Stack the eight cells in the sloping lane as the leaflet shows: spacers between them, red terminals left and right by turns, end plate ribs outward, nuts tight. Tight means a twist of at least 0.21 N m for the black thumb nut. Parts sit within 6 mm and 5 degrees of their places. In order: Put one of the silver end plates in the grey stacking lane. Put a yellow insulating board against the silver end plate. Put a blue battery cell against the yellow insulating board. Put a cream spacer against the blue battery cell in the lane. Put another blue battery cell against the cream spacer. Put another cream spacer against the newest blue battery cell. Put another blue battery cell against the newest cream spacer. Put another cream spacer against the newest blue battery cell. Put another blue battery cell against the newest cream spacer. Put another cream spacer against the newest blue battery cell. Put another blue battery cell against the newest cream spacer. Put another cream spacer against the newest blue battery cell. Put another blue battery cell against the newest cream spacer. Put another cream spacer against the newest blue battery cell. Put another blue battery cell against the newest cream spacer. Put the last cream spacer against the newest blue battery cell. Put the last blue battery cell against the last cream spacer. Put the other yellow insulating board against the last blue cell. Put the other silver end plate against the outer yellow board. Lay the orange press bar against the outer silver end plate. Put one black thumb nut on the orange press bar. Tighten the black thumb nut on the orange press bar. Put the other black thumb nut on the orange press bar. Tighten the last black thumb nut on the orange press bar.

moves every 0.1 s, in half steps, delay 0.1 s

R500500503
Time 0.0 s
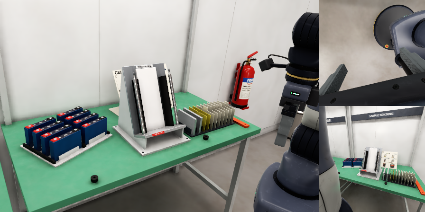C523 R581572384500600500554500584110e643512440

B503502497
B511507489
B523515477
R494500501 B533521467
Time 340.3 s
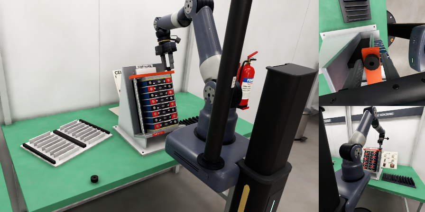C523 R522592579523591466573460444038e542511526

R502498499475400537500
R502500499475400537500
R501500498475398537500
R501500498473398536500
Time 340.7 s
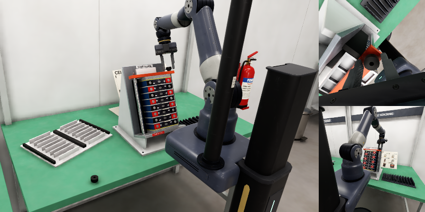C523 R522592579523591466597481516038e542511526

R502498499473398538500
R502498499473400538500
R502498499475400537500
R501500498475400537500
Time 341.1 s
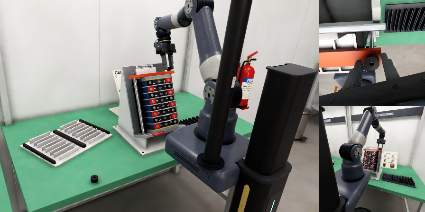C523 R522592579523591466559514579038e542511526

R501500498475400537500
R501500498475398539500
R502498499473398538500
R502498501473398536500
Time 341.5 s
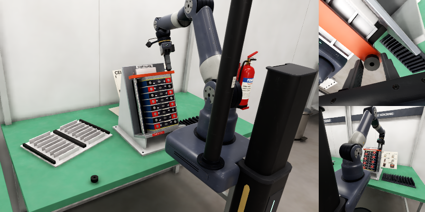C523 R522592579523591466484538591038e542511526

R502500501475400537500
R501500498475402537500
R501498498475400539500
R501498498475404537500
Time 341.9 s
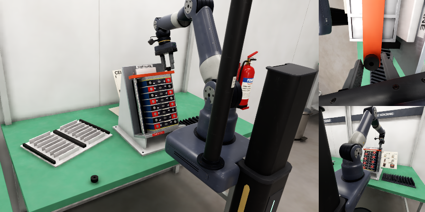C523 R522592579524591466419538545038e542511526

R502498499479420530500
R502498499486442521500
R501498498492468512500
hold
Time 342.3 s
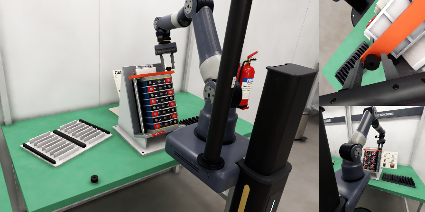C523 R522592579524591466403520485038e542511526

hold
hold
R502498499500500500495
hold
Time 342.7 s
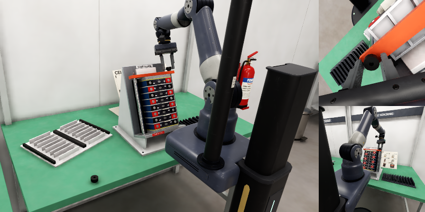C523 R522592579523591466403518481037e542511526

R502500499500500500495
hold
R501500498500500500495
hold
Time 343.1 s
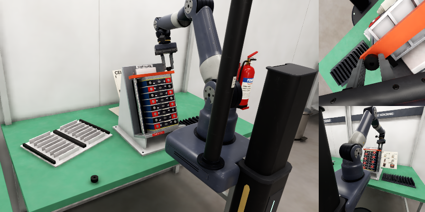C523 R522592579524591466404518480028e542511526

R501498498500500500495
R501498498500500500504
R501500498
hold
R502502499504512495500
R501502498510532488500
R501502498514558479500
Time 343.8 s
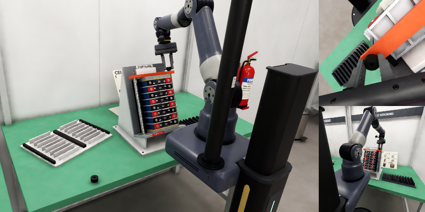C523 R522592579524591466403520487027e542511526

R501502498521582470500
R501502498524596465500
R501502498525600463500
R501502498527602462500
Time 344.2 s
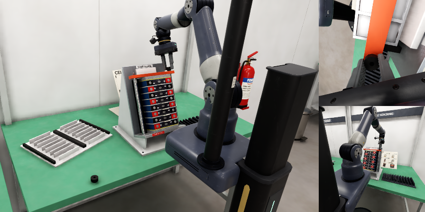C523 R522592579523591466420538547027e542511526

R501502498527602462500
R501502498525600463500
R501502498525602461500
R501502498527602462500
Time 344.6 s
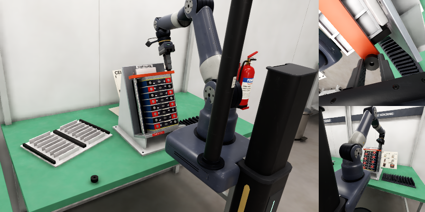C523 R522592579523591466487537592027e542511526

R501502498527602462500
R501502498525602463500
R501502498527602464500
R502502499527602462500
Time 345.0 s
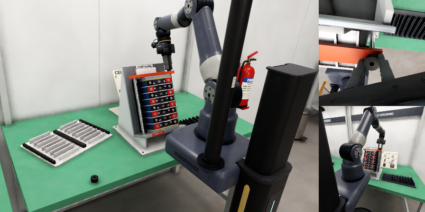C523 R522592579524591466562512577027e542511526

R502502499525600463500
R502502499527602464500
R502502499527602462500
R502502499525602461500
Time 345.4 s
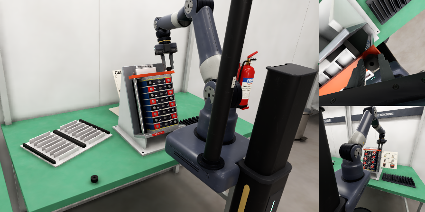C523 R522592579524591466597480514027e542511526

R501502498525602463500
R501500498527602462500
R501500498527602462500
R501500498527602464500
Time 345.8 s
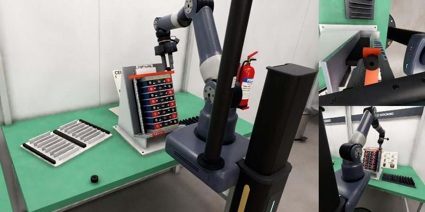C523 R522592579524591467570460440027e542511526

R502500499525600463500
R502500499525600463500
R501500498525600463500
R501500498527602464500
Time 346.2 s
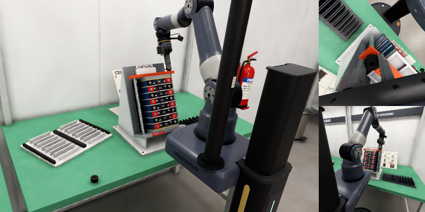C523 R522592579524591466497466406027e542511526

R501500498525598463500
R501500498524590467500
R502500499518570474500
R502500499511546482500
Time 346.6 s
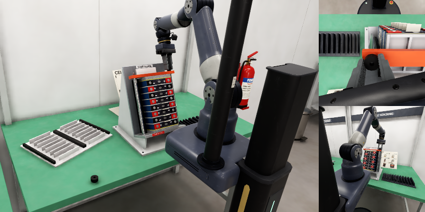C523 R522592579524591466432491427027e542511526

R502500499506520493500
hold
hold
hold
R501500498500500500514
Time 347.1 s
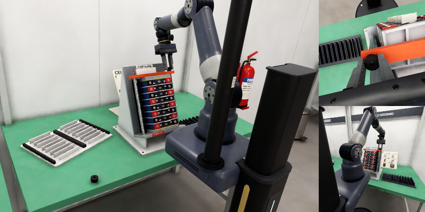C523 R522592579524591466422497438027e542511526

R501500498500500500511
hold
hold
R502498499499496502500
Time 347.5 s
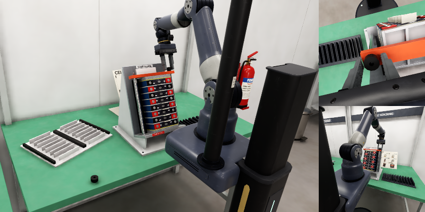C523 R522593579524591466422497438038e542511526

R502500499495478509500
R502500499489456516500
R501498498482432526500
R501498498476412533500
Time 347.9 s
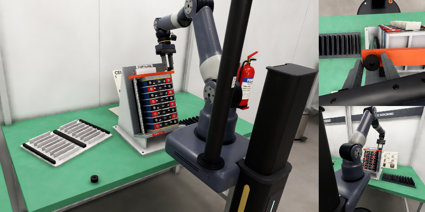C523 R522593579524591466439487422038e542511526

R502500499475402537500
R502500499475398539500
R502498499475400537500
R502498499475400537500
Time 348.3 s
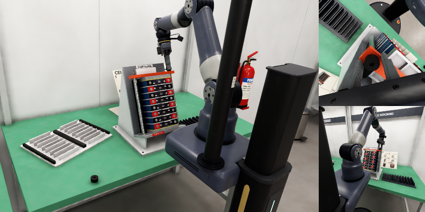C523 R522593579523591466512463408038e542511526

R501498498473400536500
R500498500473400536500
R500498500475400539500
R502498499475400539500
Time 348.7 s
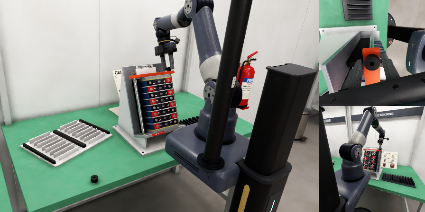C523 R522593579524591466579462452038e542511526

R503498497475400537500
R502498499473400536500
R501498498473398536500
R501500498475402537500
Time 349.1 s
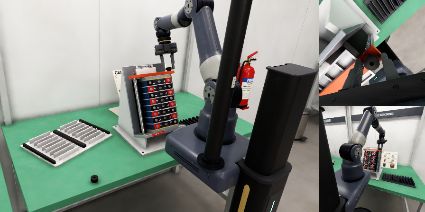C523 R522592579524591466595485526038e542511526

R501500498475400539500
R502500499475400537500
R502498499475400537500
R502498499473398536500
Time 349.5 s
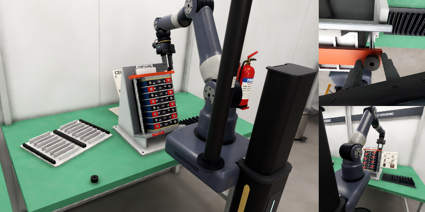C523 R522593579523591467551518584038e542511526

R502498501473400536500
R500500500475400539500
R501500498475400539500
R502498499475398537500
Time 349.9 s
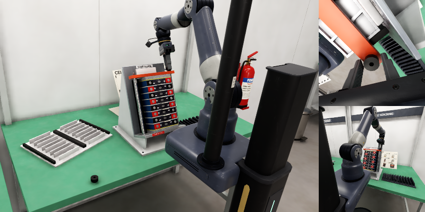C523 R522593579523591466474539588038e542511526

R502498499475398537500
R502498499473398538500
R502500499473400536500
R501500498475404537500
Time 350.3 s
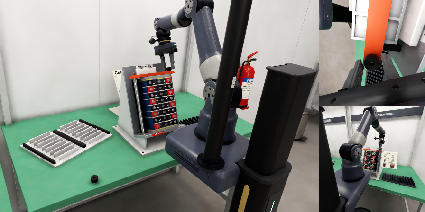C523 R522592579524591466414536536038e542511526

R501498498481420530500
R502498499486442521500
R502500499492470512500
hold
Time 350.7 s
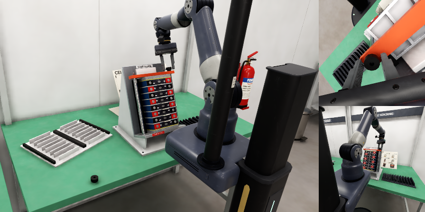C523 R522593579524591466403519482038e542511526

R501498498500498500500
R501498498
hold
R502500499500502500495
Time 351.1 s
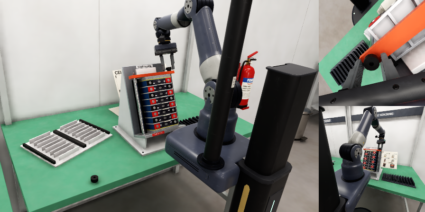C523 R522593579524591466404518480038e542511526

hold
R502498499500500500495
R501498498500500500495
hold
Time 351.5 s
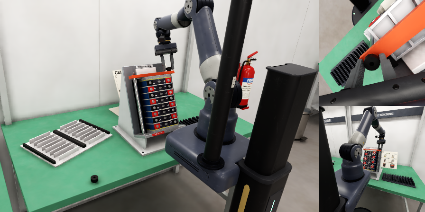C523 R522593579524591466404518481029e542511526

R501498498500500500495
hold
R501498498500500500495
R501498498500500500504
R502500499
R502502499502502501500
R502502499506520493500
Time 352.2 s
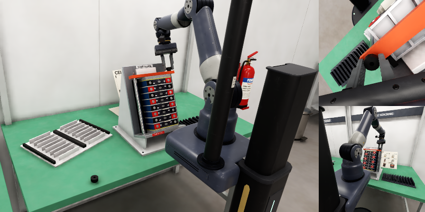C523 R522593579524591466403518481029e542511526

R503500497511544484500
R502500499518570474500
R502500499524590467500
R501500498525598463500
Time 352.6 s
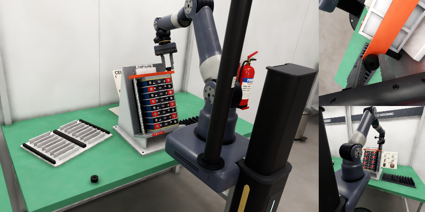C523 R522593579524591466408532522029e542511526

R501500498525600463500
R501500498525602463500
R501500498525600463500
R501500498525600463500
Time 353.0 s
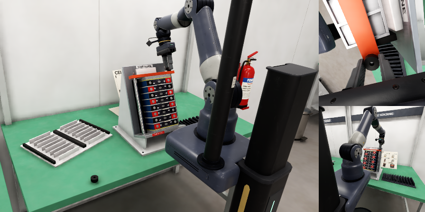C523 R522593579523591466460541582029e542511526

R501500498525598463500
R501500498525600463500
R501500498525600461500
R501500498525602461500
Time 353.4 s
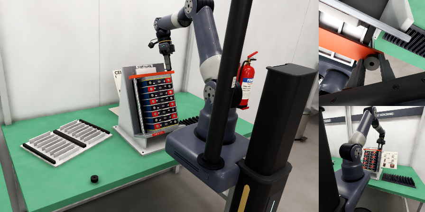C523 R522593579523591466536524590029e542511526

R501500498527602464500
R501500498527600464500
R501500498527600464500
R501500498525600463500
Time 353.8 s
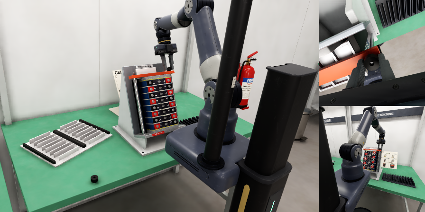C523 R522593579524591466591491541029e542511526

R501500498527602464500
R500500500527602462500
R500500500525598463500
R500500500527600464500
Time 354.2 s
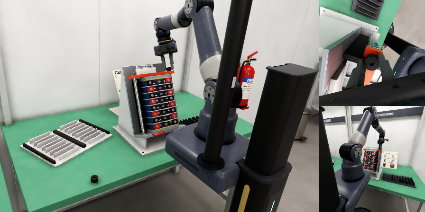C523 R522593579524591466587465465029e542511526

R500500500527600464500
R501500498527602462500
R502500499527602462500
R502500499525598463500
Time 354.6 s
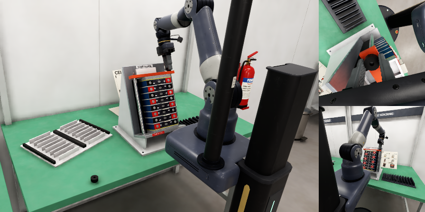C523 R522593579524591466527461412029e542511526

R502500499527602464500
R502500499525600463500
R502500499525598463500
R502498499521580470500
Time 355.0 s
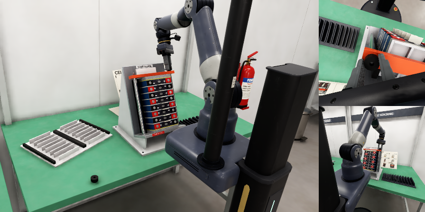C523 R522593579523591466450481415029e542511526

R503498497514556479500
R503498497508532488500
hold
hold
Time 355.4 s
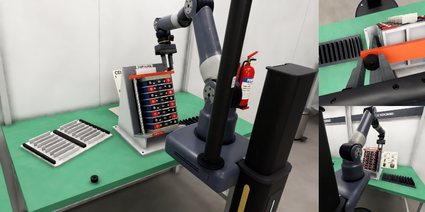C523 R522593579524591466422497438029e542511526

hold
hold
R501498498500498500514
R501498498500498500509
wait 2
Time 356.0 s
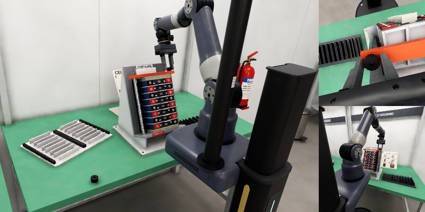C523 R522593579524591467422497437038e542511526

R502498499499496502500
R502498499493480509500
R502498499489458516500
R502500501482430526500
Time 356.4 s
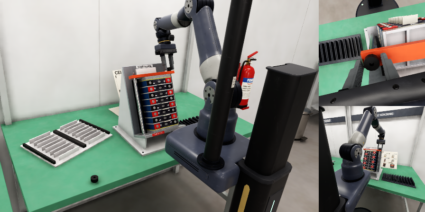C523 R522593579524591466426494433038e542511526

R502500499476410533500
R502498499475402537500
R502498499475402537500
R502498499475400537500
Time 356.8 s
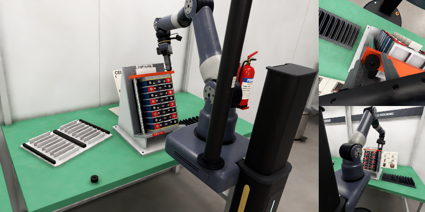C523 R522593579524591466482470406038e542511526

R501498498473398536500
R501498498473400536500
R501500498473400538500
R502500499475400539500
